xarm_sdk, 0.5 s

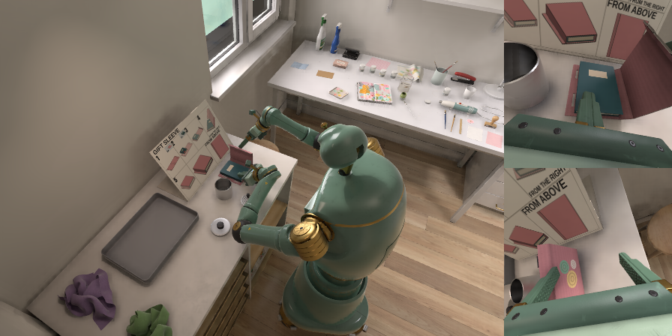R 660 -162 101, 46 35 -82, 14 -94 -32, 110. L 587 -12 35, 82 3 -57, 4 -100 1, 0. Base. Camera -30 720 1187, 39 -53 -76, -80 -59 0
right.set_servo_cartesian([660.2, -162.1, 100.7, -158.5, -28.4, -2.4])
right.set_gripper_position(849)
left.set_servo_cartesian([586.8, -11.9, 35.0, 179.4, -55.3, 2.5])
left.set_gripper_position(0)
base.move(0.0, 0.0, 0.0)

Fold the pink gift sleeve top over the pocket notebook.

right.set_servo_cartesian([651.2, -163.6, 40.3, -175.4, -29.9, 5.8])
right.set_gripper_position(850)
left.set_servo_cartesian([587.5, -11.2, 17.9, 179.8, -53.0, 2.2])
